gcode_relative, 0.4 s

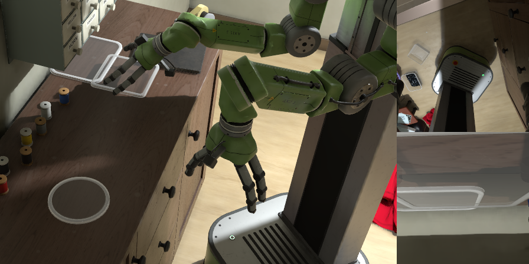R 432 -400 46, 52 -49 -70, 69 73 0, 126, tips 18 -87 138, 18 86 139, -18 80 143, -18 -82 142. L 498 239 232, 0 0 -100, 43 -91 0, 126, tips 18 74 147, 18 -74 147, -18 -74 147, -18 74 147. Camera 1052 946 1170, -41 -62 -67, -87 49 9

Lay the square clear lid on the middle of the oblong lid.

T1 G91 G1 X13.3 Y-87.9 Z-1.2 A0.4 B-0.1 C-0.7 S126.0
T2 G91 G1 X0.5 Y-0.3 Z-0.1
